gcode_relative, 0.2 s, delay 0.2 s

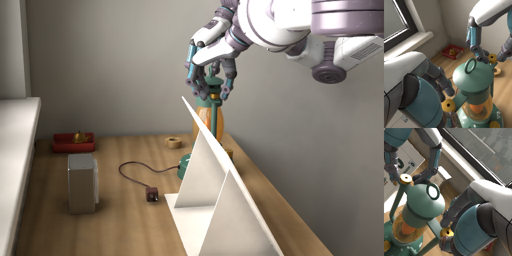R 606 -366 271, 3 1 -100, 87 50 4, 15, tips 21 39 153, 33 74 154, 9 75 154. L 606 -209 262, -12 -24 -96, -90 44 0, 30, tips 21 -33 153, 34 -83 154, 9 -83 154. Base. Camera 823 1136 598, -11 -95 -30, -99 11 3

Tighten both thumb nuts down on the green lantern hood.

T1 G91 G1 X-0.8 Y-0.4 Z-2.1 A0.0 B0.0 C0.0 S0.2
